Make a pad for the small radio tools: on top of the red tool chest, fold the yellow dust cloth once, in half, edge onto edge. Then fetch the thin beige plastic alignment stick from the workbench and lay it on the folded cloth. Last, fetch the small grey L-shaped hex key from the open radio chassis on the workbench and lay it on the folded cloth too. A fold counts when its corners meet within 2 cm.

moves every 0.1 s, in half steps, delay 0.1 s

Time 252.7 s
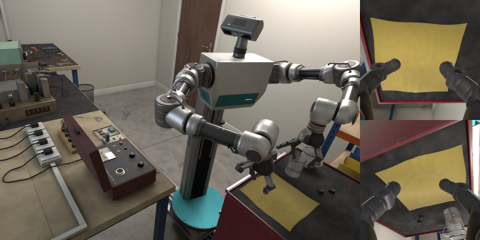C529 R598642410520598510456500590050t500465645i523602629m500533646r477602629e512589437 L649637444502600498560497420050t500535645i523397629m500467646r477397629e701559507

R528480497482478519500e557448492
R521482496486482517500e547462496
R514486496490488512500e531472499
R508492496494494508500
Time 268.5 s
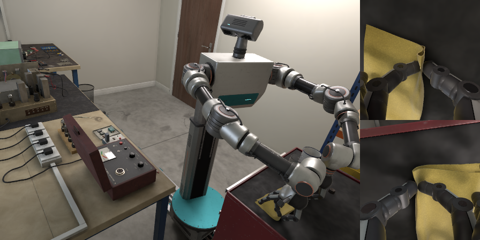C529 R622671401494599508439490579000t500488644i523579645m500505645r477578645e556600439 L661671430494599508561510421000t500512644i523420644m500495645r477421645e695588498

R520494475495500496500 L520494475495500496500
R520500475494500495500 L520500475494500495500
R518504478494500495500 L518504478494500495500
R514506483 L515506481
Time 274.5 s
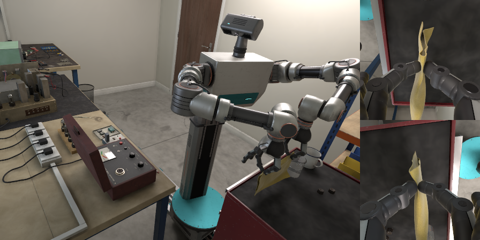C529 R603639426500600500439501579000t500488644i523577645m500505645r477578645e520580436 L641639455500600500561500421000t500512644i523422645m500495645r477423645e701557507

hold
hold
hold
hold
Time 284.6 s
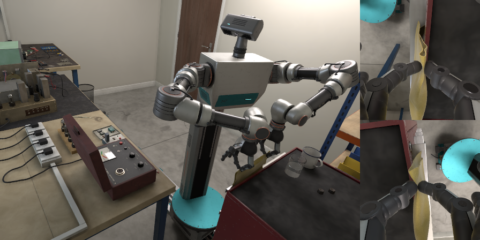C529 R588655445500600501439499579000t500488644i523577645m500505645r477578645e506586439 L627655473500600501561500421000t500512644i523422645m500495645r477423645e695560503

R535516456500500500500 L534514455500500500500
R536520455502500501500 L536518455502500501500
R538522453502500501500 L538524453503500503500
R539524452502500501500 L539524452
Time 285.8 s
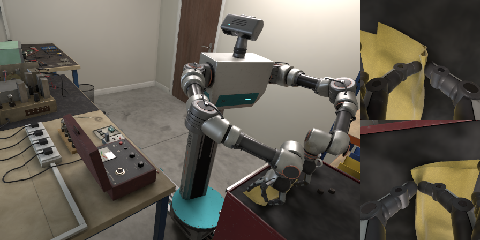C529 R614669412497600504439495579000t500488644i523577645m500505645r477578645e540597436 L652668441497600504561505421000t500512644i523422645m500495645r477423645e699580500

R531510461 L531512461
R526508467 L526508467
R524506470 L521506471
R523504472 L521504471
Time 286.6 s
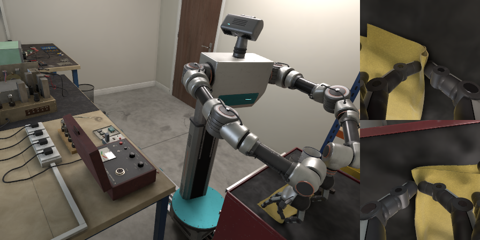C529 R625672398497600504439495579000t500488644i523577645m500505645r477578645e558600440 L663672427497600504561505421000t500512644i523422645m500495645r477423645e695588497

hold
hold
R501500498t500506498i500503499m500492496r500502499 L501500498t500495498i500498499m500508496r500497499
R504500495t500499499i500512493m500502499r500510495 L503500497t500502499i500489494m500498499r500489495
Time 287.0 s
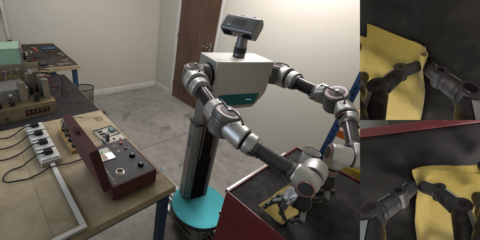C529 R625672398497600503439496579000t500488644i523577645m500505645r477578645e558600440 L663672427498600504561504421000t500512644i523422645m500495645r477423645e694588497

R504500495t500491501i500518489m500514502r500519490 L504500495t500510501i500486492m500486502r500480488
R504500495t500497501m500508502r500517490 L504500495t500503501i500482489m500492502r500482488
R504500495t500493501i500512491m500511502r500513491 L504500495t500507501i500485489m500489502r500487491
R504500495t500497501i500509494m500505501r500505496 L504500495t500503501i500490492m500495501r500492493
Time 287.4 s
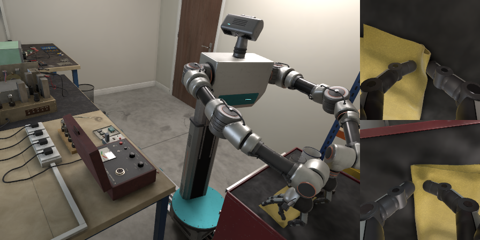C529 R626672397497600503439495579013t500483644i523594636m500514646r477596635e560600441 L664672425498600504561504421013t500517644i523405635m500486646r477404634e694588497

R504500495t500492500m500509500 L504500495t500509500m500491500
R504498495t500498500i500504497m500502500r500504496 L504498495t500503500i500497498m500498500
R503486497t500494500m500506500r500503497 L501486498t500507500m500494500
R500472500t500498500m500502500r500503497 L499472502t500510500m500490500r500499500
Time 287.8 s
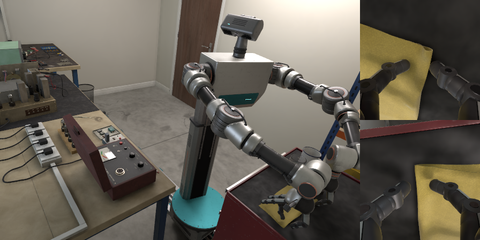C529 R626672396497600503439495579025t500478645i523602630m500520647r477600632e561600441 L665672424498600504561504421026t500523645i523398629m500479647r477398629e693589497

R496462502t500492500m500508500 L494462511t500512500m500488500
R492454507t500488500m500511500 L488456521
R482442513t500484500m500516500 L476458542t500505500e523452516
R472432519t500482500m500518500 L466460562e530444524
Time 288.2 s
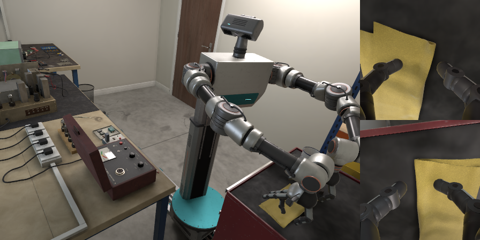C529 R625662397497600503439496579043t500469645i523602629m500530647r477599632e556593439 L663663428498600503561504421048t500533645i523397629m500468647r477397629e698580500

R464430522t500481500m500518500 L460462568
R464434522t500480500m500518500 L462464567
R473450517t500480500m500518500 L471472551
R484466510t500484499m500514499 L481482533
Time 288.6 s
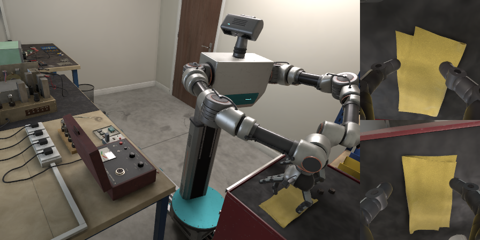C529 R619649401497600503439496579080t500451645i523602629m500549647r477599632e546587437 L656656441498600503561503421050t500534645i523397629m500467647r477397629e702571504

R493484505t500490499 L492492517
hold
Rr500504496
Rm500501500
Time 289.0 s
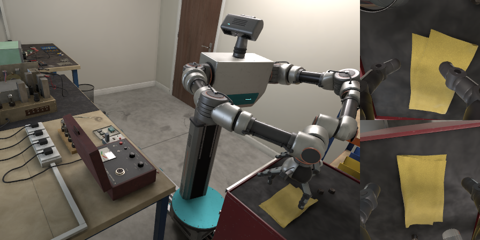C529 R617644402497600503439496579108t500437645i523602629m500562647r477599632e543585436 L653653446498600503561504421050t500534645i523397629m500467647r477397629e704569506

Rt500499500
L502506501503500500500
L503518505510500498500
L505532509515498497500
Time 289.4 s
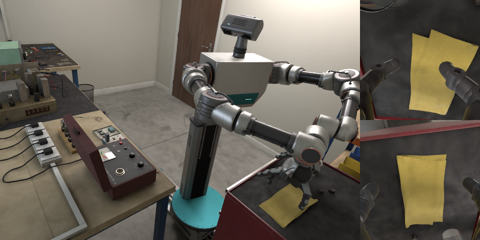C529 R617644402497600503439496579110t500435645i523602629m500563646r477599632e543585436 L653653446498600504561505421050t500534645i523397629m500467647r477397629e703569505

L507544513522498495500
L507550516523500493500
L507546513518500494500
L504538508511498496500
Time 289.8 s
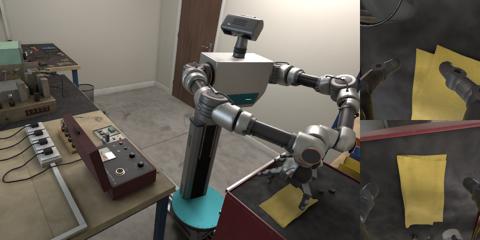C529 R617644402497600503439495579110t500435645i523602629m500563646r477599632e544585436 L655664449502598521562515423050t500534645i523397629m500467647r477397629e698578500

L502534504
L502528501
L500522500
L500516500
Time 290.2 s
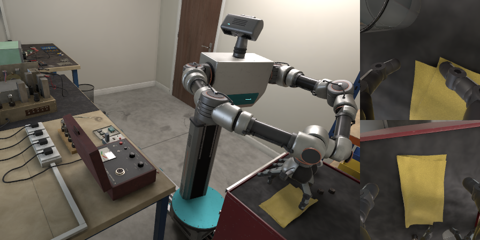C529 R617644402497600503439496579110t500435645i523602629m500563646r477599632e544585436 L656671450503597524563517424050t500534645i523397629m500467647r477397629e697582499

L500512500
L500508500
hold
L500506500
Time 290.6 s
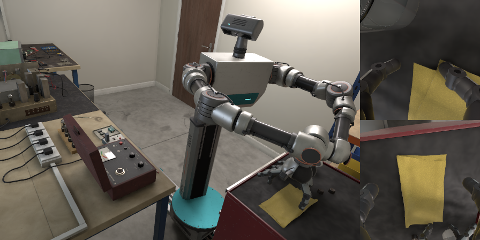C529 R617644403497600503439496579110t500435645i523602629m500563646r477599632e544585436 L656672450503597524563516424049t500534645i523397629m500467647r477397629e697583499

hold
hold
L496504505
L494504508t500502501
L491504511
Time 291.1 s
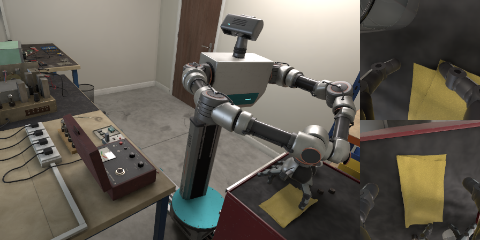C529 R617644402497600503439496579110t500435645i523602629m500563646r477599632e543585436 L655672451504597523563516424050t500535645i523397629m500467647r477397629e697582499

L488504511
L488504511
L487504513t500499500
L487504513
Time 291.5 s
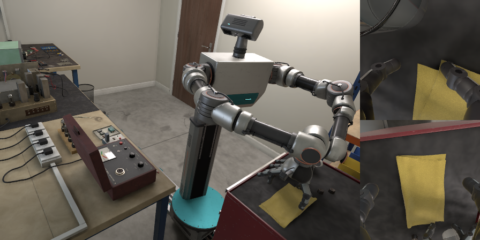C529 R617644402497600503439496579110t500435645i523602629m500563646r477599632e543585436 L653672453504597523563516424052t500536645i523397629m500467647r477397629e697581499

L490504510t500498500
L494504508t500498500
hold
Lt500498500
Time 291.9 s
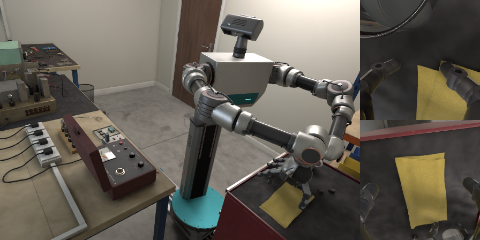C529 R617644402497600503439496579110t500435645i523602629m500563646r477599632e544585436 L651672454504597523563516424051t500536645i523397629m500467647r477397629e697581499

Lt500498500
Lt500496500m500503500
L499494502t500498500
L500484500t500494499i500502502m500509498r500502502
L503482493496496499500t500491498i500505505m500514497r500505504
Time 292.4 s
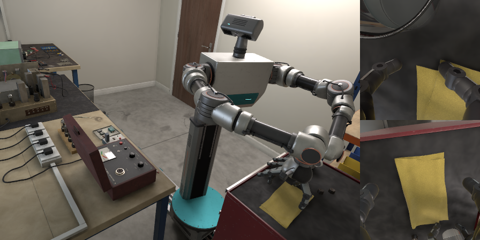C529 R617644402497600503439496579110t500435645i523602629m500563646r477599632e543585436 L651671454503597524563516424044t500533645i523398629m500471646r477398630e698580500

L507488485488490496500t500489498i500507506m500515497r500508506
L509494479482486493500t500501501i500498498m500495502r500498498e503476505
L510500478478484492500e502476504
L508506481479484494500m500490502e500484503
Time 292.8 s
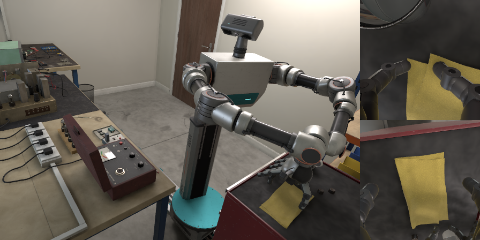C529 R617644402497600503439496579110t500435645i523602629m500563646r477599632e544585436 L653669450506599512571504429036t500528645i523399631m500475646r477400631e698576500

Re503494500 L508508483484488495500
L505512491
L501514496
L500512500500500500500
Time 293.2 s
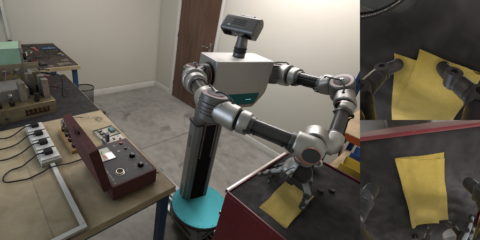C529 R617644402497600503439496579110t500435645i523602629m500563646r477599632e544584436 L654672448508600505574498433042t500531645i523397629m500471647r477398629e698575500

hold
hold
hold
L499502502
L497506500
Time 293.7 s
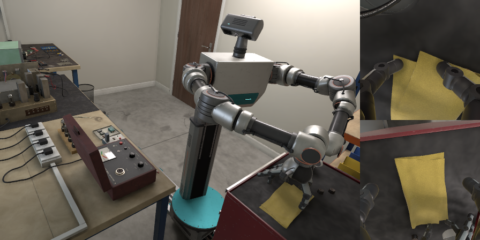C529 R617644402497600503439496579110t500435645i523602629m500563646r477599632e544584436 L654673448508600505575498433042t500531645i523397629m500471647r477398629e698576500

L497508500
L500508500
L500508500
Lt500499500m500501500
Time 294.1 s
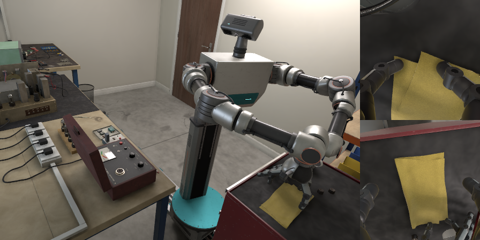C529 R617644402497600503439496579110t500435645i523602629m500563646r477599632e544584436 L654674448508600505575498433042t500531645i523397629m500471646r477398629e698577500

L500508500t500495499i500502502m500506499r500501501
L499508502t500492498i500506505m500510498r500506505
L499506504t500490497m500514497
Lt500490498i500506505m500512498r500506505
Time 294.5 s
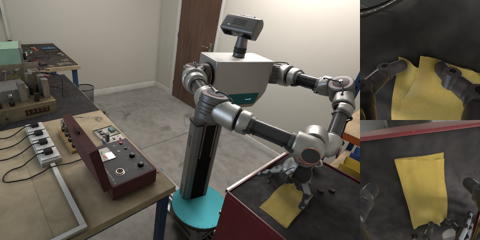C529 R617644402497600503439496579110t500435645i523602629m500563646r477599632e544584436 L653674448508600505574498433027t500525644i523402633m500480644r477402633e698577500

L497504503500498500500t500492498i500506505m500509498r500506505
L496502505t500493499i500506505m500506499r500507505
L496502505500498500500t500495500i500507505r500507505
L497502503500498500500t500496500m500503500r500505504
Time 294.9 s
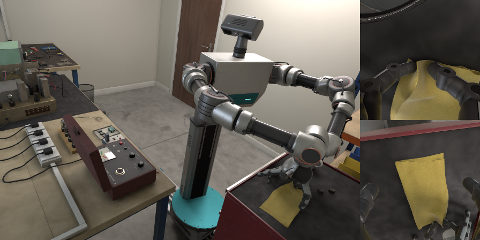C529 R617644402497600503439496579110t500435645i523602629m500563646r477599632e544584436 L653674449508600505575497434009t500517642i523408638m500489642r477409639e698576500

L497502503500498500500m500501501r500506503
L497502503500498500500t500499501i500502501m500499502r500502501
Lt500501502i500501500m500497502r500498498
Li500499499m500497502r500493495
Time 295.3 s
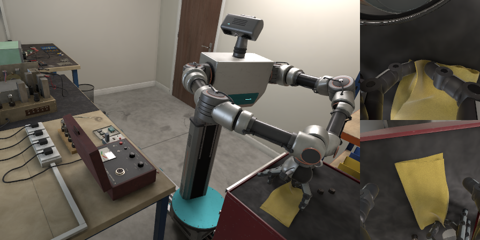C529 R617644402497600503439496579110t500435645i523602629m500563646r477599632e544584436 L652674450508600505576497435008t500515643i523413641m500489644r477415643e697576500

Lr500491494
Li500497498m500497501r500489493
Li500495497r500490493
Li500494496m500497501r500493494
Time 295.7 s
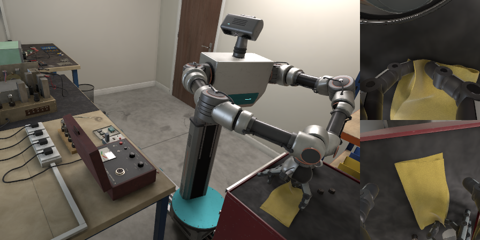C529 R617644402497600503439496579110t500435645i523602629m500563646r477599632e544584436 L652674450508600505576497435009t500515643i523410639m500488645r477408638e697576500

L502504501502498501500t500502501i500495496r500495496
L503502500508498509500i500496496m500497502r500497497
L504500498515498517500i500496497r500496496
L503500497517498521500t500502501i500496497
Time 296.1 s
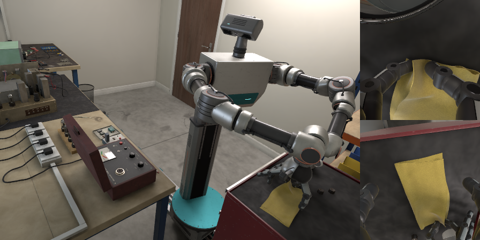C529 R616644402497600503439496579110t500435645i523602629m500563646r477599632e544584436 L652674450503600509577503436012t500515643i523404635m500486646r477404635e698577500

L503500497517498521500r500495496
L503502497517498521500t500501501i500499499
L503502497518498522500i500499499
L504502498518498522500
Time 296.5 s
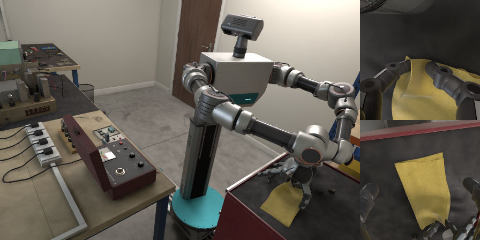C529 R617644402497600503439496579110t500435645i523602629m500563646r477599632e544584436 L653673449488597521576523439013t500515644i523401632m500485646r477401632e701584502

L504502498517498521500i500499499
L504502498518498519500
L503502497516498518500
L501502498510498513500
